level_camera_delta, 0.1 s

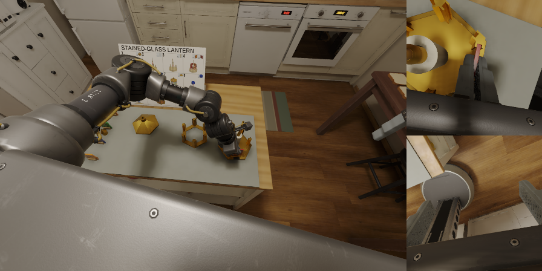R 456 318 177, 0 100 0, 97 0 -26, 110. L 147 638 308, 47 88 0, 1 0 -100, 4. Base. Head 15 59. Camera 716, 0 86 51, 100 0 0

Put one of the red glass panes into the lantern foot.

R500500500 L500500500500500500511 B500500500 E499500
